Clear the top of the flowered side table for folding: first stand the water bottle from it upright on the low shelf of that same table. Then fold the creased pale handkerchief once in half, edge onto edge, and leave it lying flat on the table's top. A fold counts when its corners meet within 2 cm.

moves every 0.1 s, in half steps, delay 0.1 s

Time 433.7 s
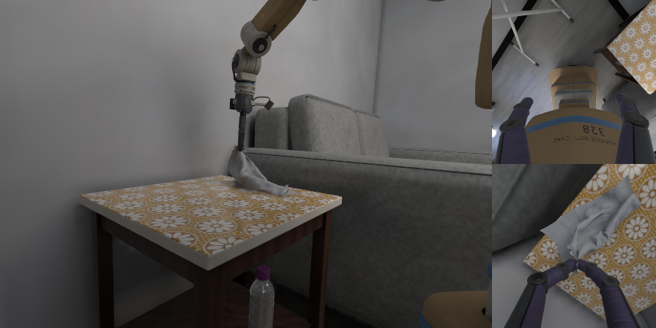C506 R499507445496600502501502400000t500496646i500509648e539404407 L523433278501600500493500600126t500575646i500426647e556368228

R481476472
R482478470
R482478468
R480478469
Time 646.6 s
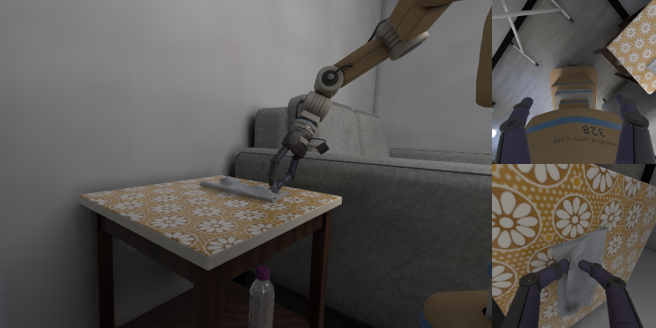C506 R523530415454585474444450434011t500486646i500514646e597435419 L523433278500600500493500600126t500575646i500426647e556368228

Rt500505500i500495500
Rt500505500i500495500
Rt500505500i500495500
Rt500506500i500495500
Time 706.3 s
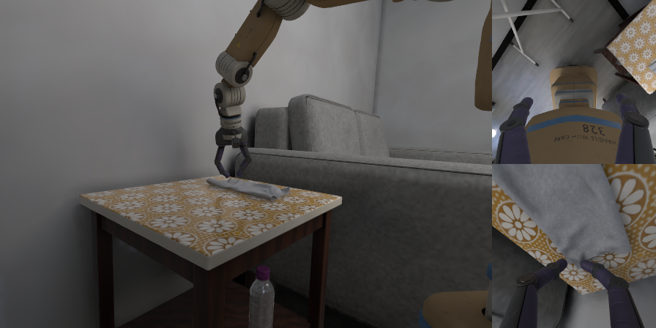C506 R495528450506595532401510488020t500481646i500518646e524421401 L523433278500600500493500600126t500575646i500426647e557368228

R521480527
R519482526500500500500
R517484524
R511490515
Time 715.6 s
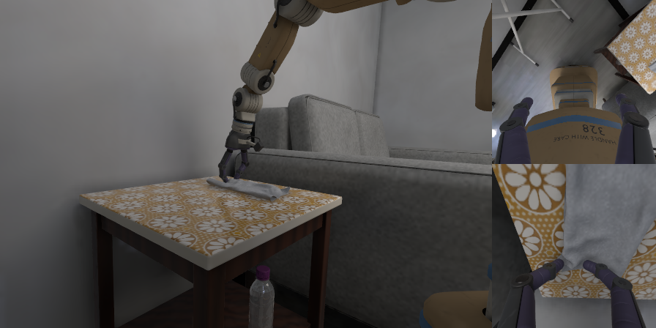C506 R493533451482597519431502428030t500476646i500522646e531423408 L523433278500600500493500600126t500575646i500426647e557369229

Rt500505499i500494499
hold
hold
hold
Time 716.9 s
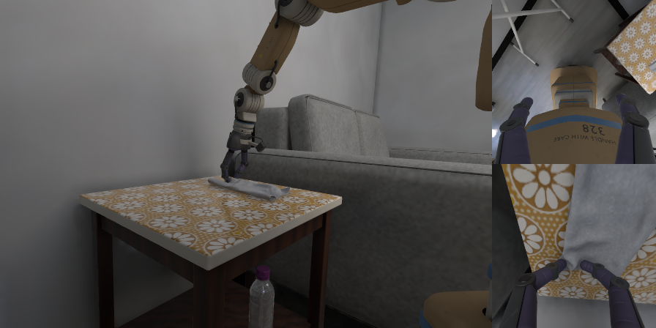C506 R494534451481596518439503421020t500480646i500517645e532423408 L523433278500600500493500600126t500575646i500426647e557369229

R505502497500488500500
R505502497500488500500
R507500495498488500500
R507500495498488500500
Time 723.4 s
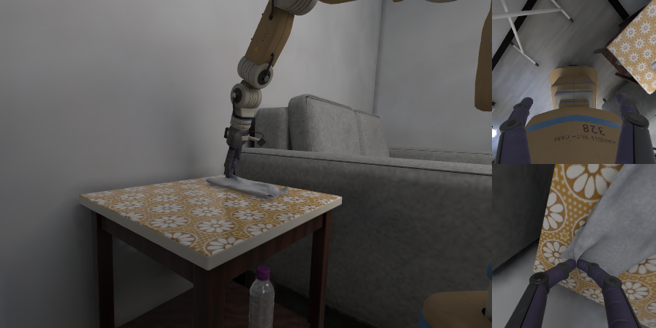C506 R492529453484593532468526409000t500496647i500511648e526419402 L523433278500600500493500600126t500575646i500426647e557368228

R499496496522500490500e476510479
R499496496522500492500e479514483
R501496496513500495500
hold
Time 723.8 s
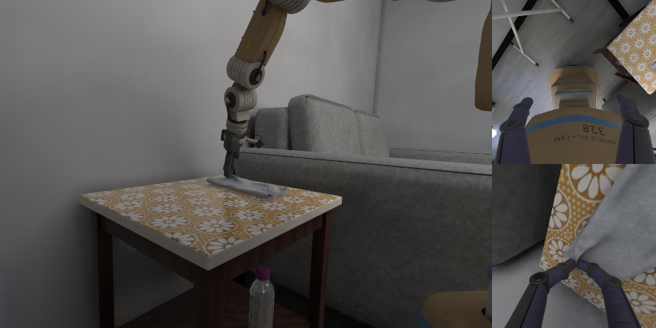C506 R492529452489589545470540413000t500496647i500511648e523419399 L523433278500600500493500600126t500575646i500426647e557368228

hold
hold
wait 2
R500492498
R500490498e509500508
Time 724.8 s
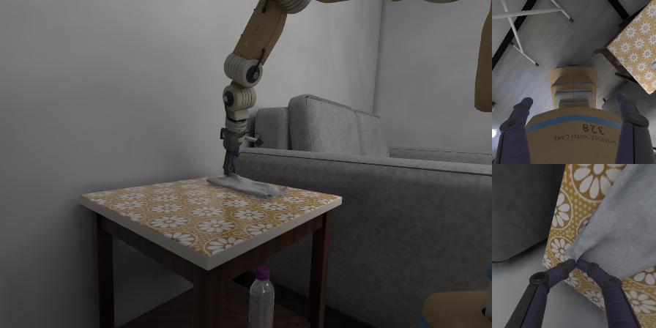C506 R492528452490588546470542414000t500496647i500511648e524419400 L523433278500600500493500600126t500575646i500426647e557369229

R502492498
hold
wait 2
R502500500
R502504502
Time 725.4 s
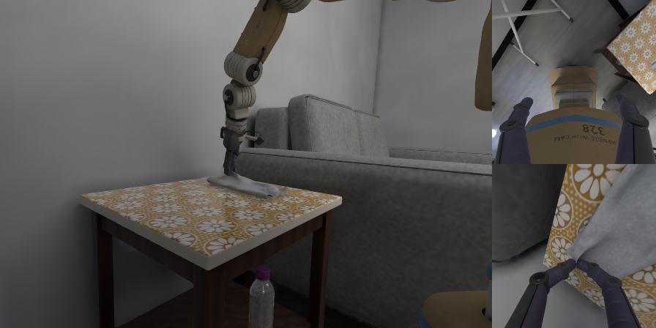C506 R492527452490588547470542414000t500496647i500511648e524418400 L523433278500600500493500600126t500575646i500426647e557368228

R502506502
R504506501
R504504501493500503500
R504502503487500505500
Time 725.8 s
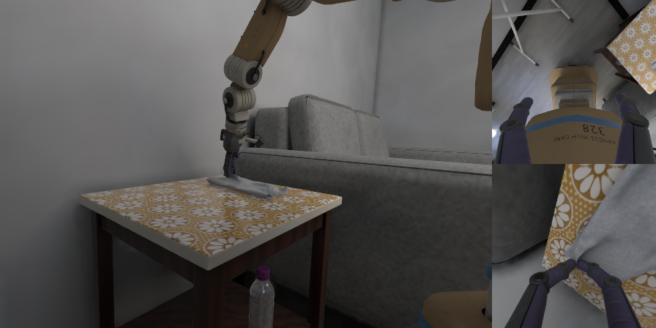C506 R492529453490588546470542414000t500496647i500511648e524420401 L523433278500600500493500600126t500575646i500426647e557368228

R503502505482500507500
R504502503482500507500
R502500502482500507500
R502500502482500507500
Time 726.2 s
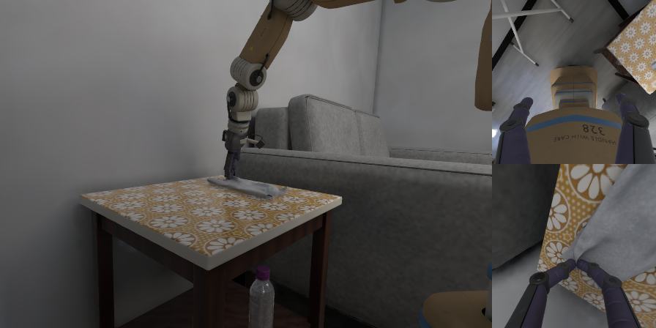C506 R492531453487592536469531410000t500496647i500511648e529421405 L523433278500600500493500600126t500575646i500426647e557368228

hold
R502496498495500503500
hold
hold
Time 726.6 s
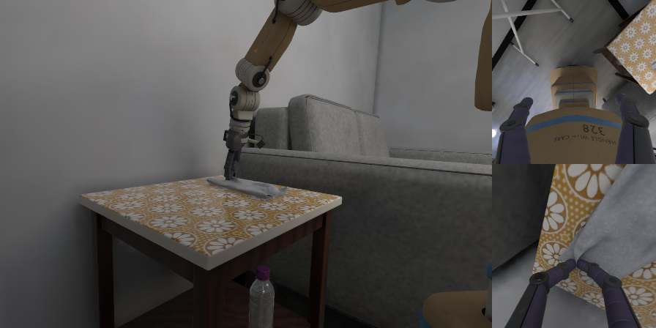C506 R492531453484594529468522408000t500496647i500511648e532421408 L523433278501600500493500600126t500575646i500426647e557368228

R504498501493500503500
R504498503487500505500
R504498503482500507500
R502498502482500507500
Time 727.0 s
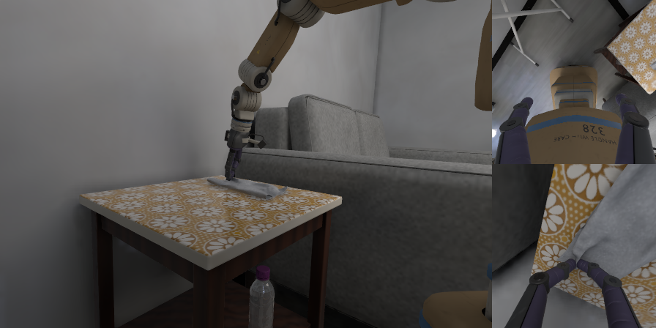C506 R493532454482595524468517407000t500496647i500511648e534422409 L523433278501600500493500600126t500575646i500426647e557368228

R502500502482500507500
R504500503482500507500
R504498501482500507500
R505498503482500507500
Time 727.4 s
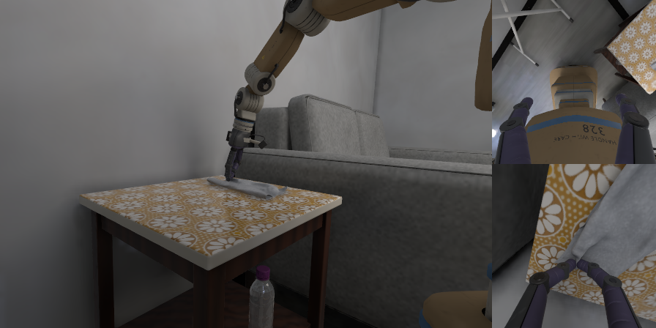C506 R493533454478597510467502406000t500496647i500511648e539427413 L523433278500600500493500600126t500575646i500426647e557368228

hold
hold
hold
hold
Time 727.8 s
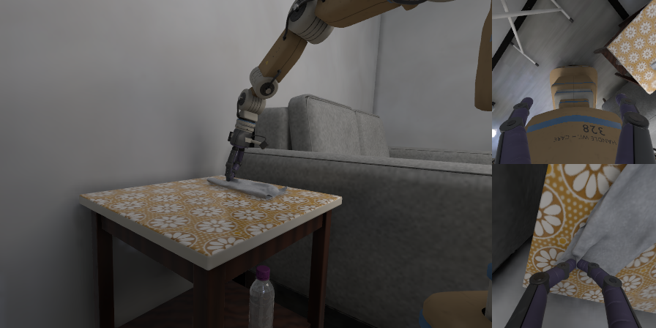C506 R493533455476597504467495406000t500496647i500512648e540430414 L523433278500600500493500600126t500575646i500426647e557368228

R501492496
R499490496
hold
R499492496500498500500
R496492497500494500500
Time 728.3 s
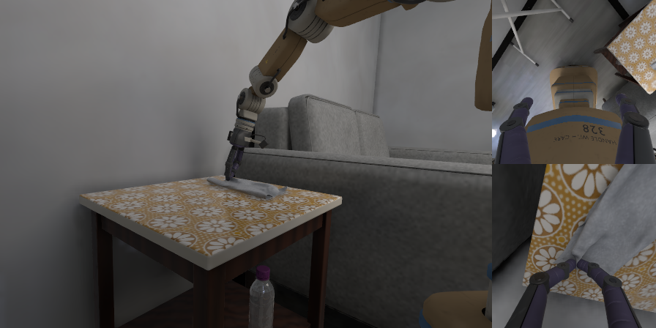C506 R492532454476597504467495406000t500496647i500512648e540429414 L523433278500600500493500600126t500575646i500426647e557368228

R496494497500488500500
R496496497500486500500
R496494499500486502500
R496494499500486502500
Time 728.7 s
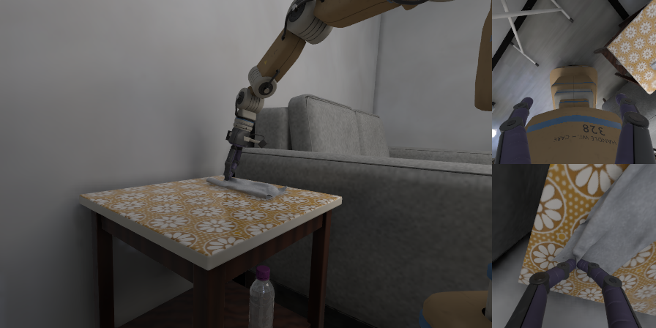C506 R491532454476597502474495404000t500496647i500512648e539430414 L523433278500600500493500600126t500575646i500426647e557368228

R496494499500486500500
hold
hold
hold
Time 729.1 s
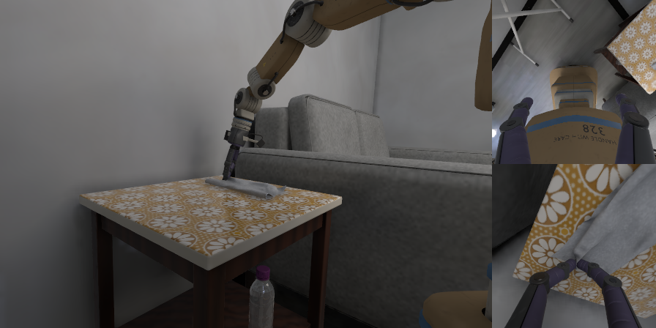C506 R490532454476597499482495402000t500496647i500512648e538432413 L523433278500600500493500600126t500575646i500426647e557368228

hold
R503496496498500502500
R504498499
hold
R505494497
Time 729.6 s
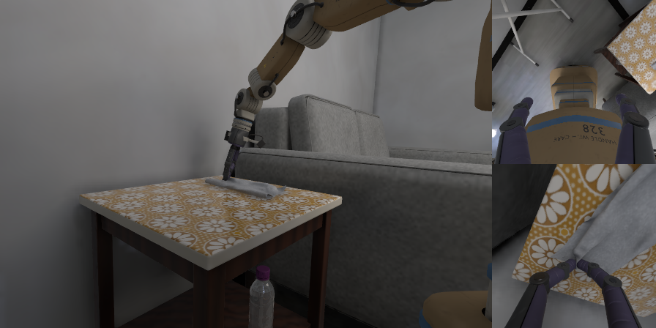C506 R490532455475597498482494402000t500496647i500512648e539433414 L523433278500600500493500600126t500575646i500426647e557368228

R505494495498500502500
hold
hold
hold
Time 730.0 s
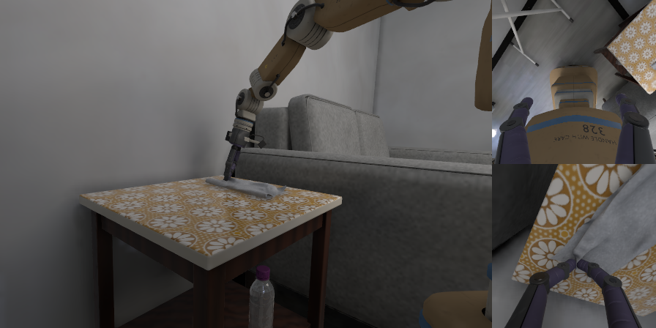C506 R491532454475597497482492402000t500496647i500512648e540433414 L523433278500600500493500600126t500575646i500426647e557368228

hold
hold
R501492494
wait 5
R503496496
R503498496
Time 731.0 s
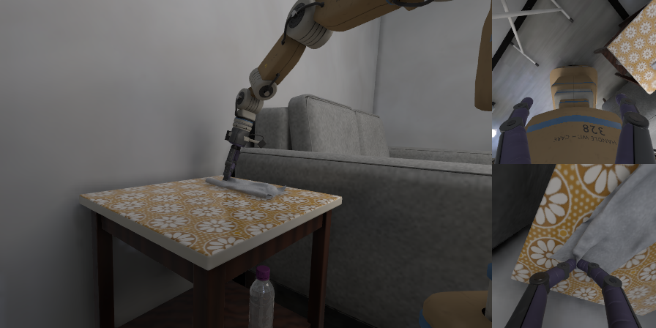C506 R490532454475597497482492402000t500496647i500512648e540433414 L523433278500600500493500600126t500575646i500426647e557368228

hold
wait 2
R502494498t500505498i500492497
Rt500498499i500496498
R504494499t500492499i500501498
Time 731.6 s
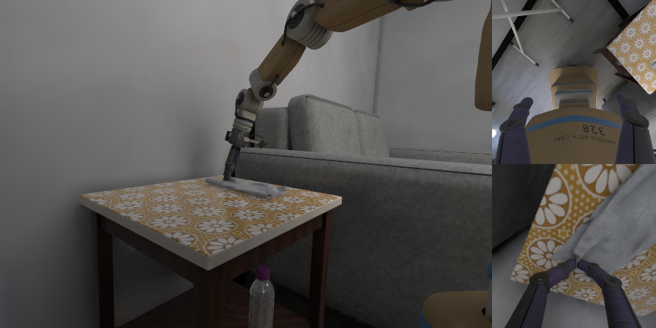C506 R490533454475597497482492402000t500496647i500512648e539433414 L523433278500600500493500600126t500575646i500426647e557368228

Rt500490499i500503499
Rt500491500i500505500
R503494496t500496500i500503500
hold
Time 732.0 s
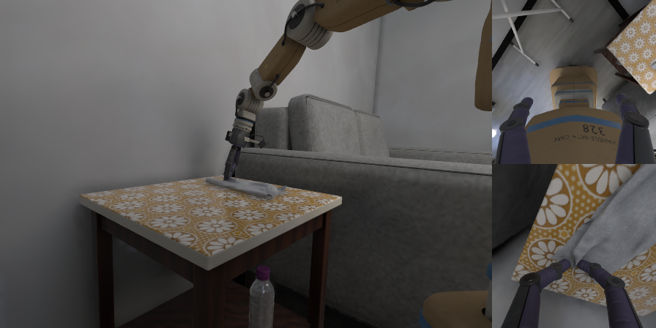C506 R491532454475597497482492402012t500485646i500514647e540433414 L523433278500600500493500600126t500575646i500426647e557368228

hold
hold
R502486498501506504500
R500478498503514507500
R500476498507524508500
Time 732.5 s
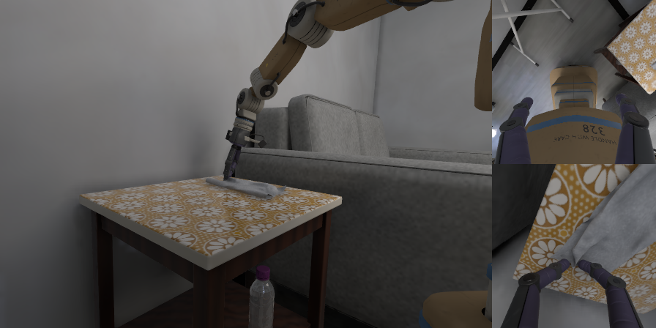C506 R490531454472596499478493403013t500485646i500514646e541430415 L523433278501600500493500600126t500575646i500426647e557368228

R502478498509530506500
R502482498509532504500
R502486498508532502500
R500488498508530502500
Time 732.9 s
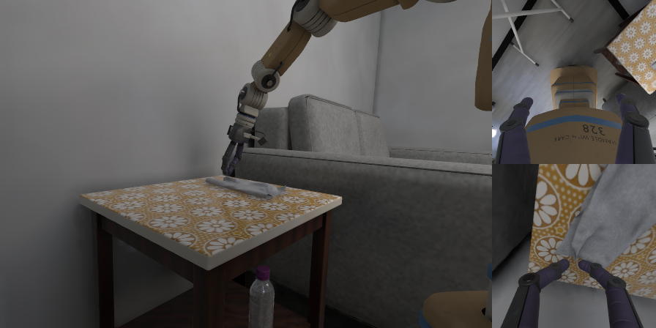C506 R490528455470595510460497409013t500485646i500514646e543425415 L523433278501600500493500600126t500575646i500426647e557368228

R500488498508528502500
R502490498
R502492498502506500500
hold
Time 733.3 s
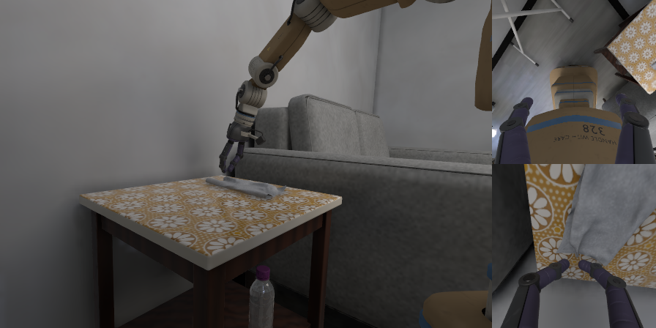C506 R490527455471594518446500416013t500485646i500514646e543422415 L523433278501600500493500600126t500575646i500426647e557368228

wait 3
R502496498
hold
R502496498
hold
hold
R506502491502486502500t500495500i500505500
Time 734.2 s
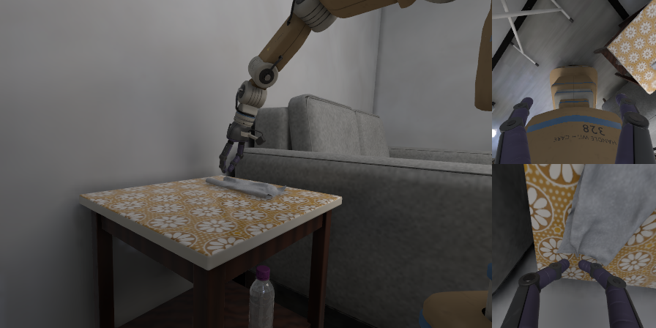C506 R490527455471594518446500416013t500485646i500514646e543422415 L523433278500600500493500600126t500575646i500426647e557368228

R510508484505474505500
R512514482505470507500
R509516486503474505500
R506518491502484502500
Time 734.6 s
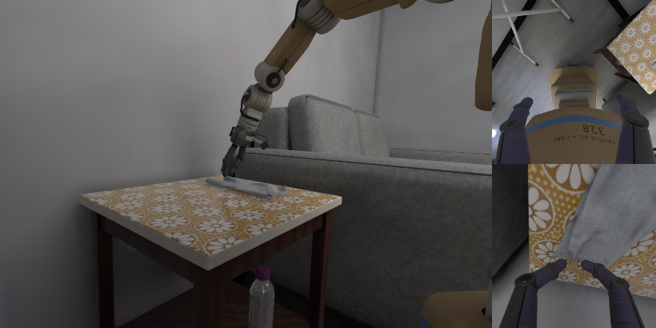C506 R491530452465593515462501407023t500480646i500519646e546423416 L523433278500600500493500600126t500575646i500426647e557368228

R503514496
R502506498
hold
hold
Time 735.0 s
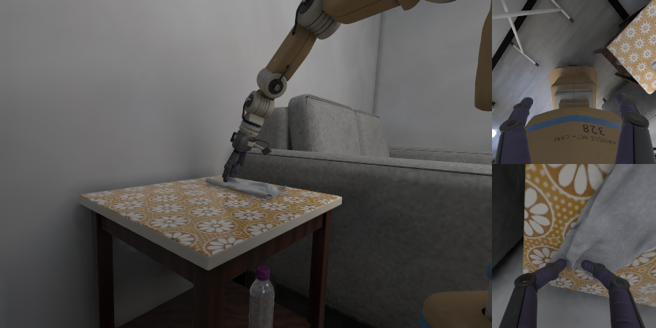C506 R491533452464592514465501407023t500480646i500519647e546425416 L523433278500600500493500600126t500575646i500426647e556368228

hold
R502496498
R500498498
hold
R502498500
hold
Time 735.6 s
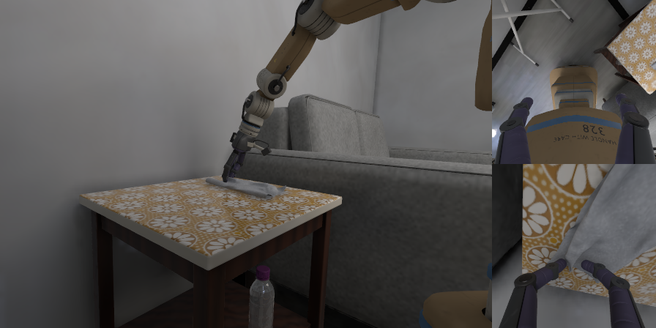C506 R491533452464592514464501407023t500480646i500519646e546426416 L523433278500600500493500600126t500575646i500426647e557368228

hold
R502498498
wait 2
R502498500502498500500t500492500i500508501
R504498503500494500500t500491500i500509501
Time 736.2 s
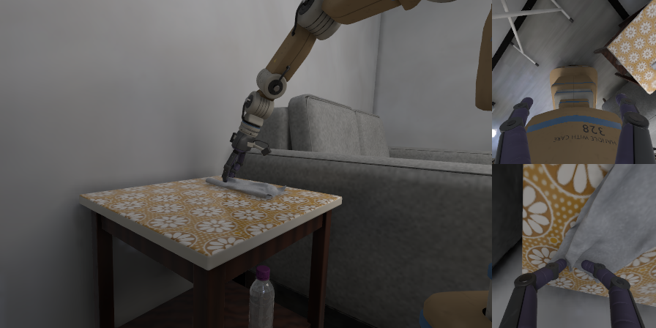C506 R491533452464592514465501406024t500479646i500520646e546426416 L523433278500600500493500600126t500575646i500426647e556368229

R503496505500490500500t500491500i500510501
R504496503500490500500t500495500i500509501
R504498503500488500500t500500501
R504498503500488500500t500501500i500502500
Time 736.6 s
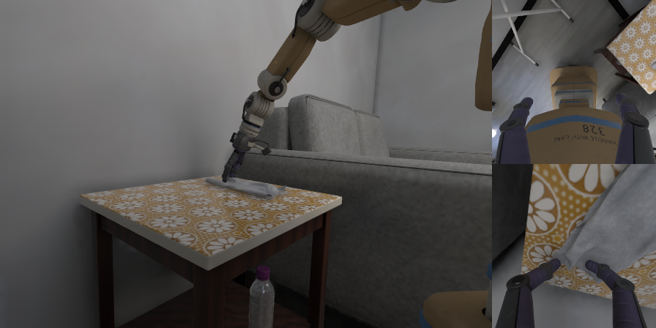C506 R491533453463592512471501404039t500470646i500526646e546427417 L523433278500600500493500600126t500575646i500426647e556368228

R504498501500492500500t500504499i500493499
Rt500507498i500488498
hold
Rt500505499i500492498
